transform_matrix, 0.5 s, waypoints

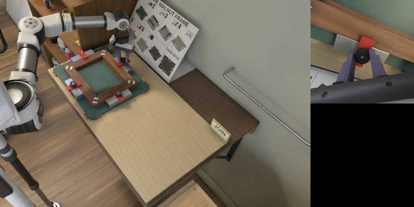R 761 251 78, 0 0 -100, -61 79 0, 29. Base. Camera 260 -658 1028, 39 49 -78, 82 -58 5
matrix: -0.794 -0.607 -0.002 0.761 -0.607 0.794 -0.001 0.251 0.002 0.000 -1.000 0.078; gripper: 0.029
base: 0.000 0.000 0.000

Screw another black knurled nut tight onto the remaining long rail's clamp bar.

matrix: -0.865 0.502 -0.002 0.761 0.502 0.865 0.001 0.251 0.002 0.000 -1.000 0.078; gripper: 0.000
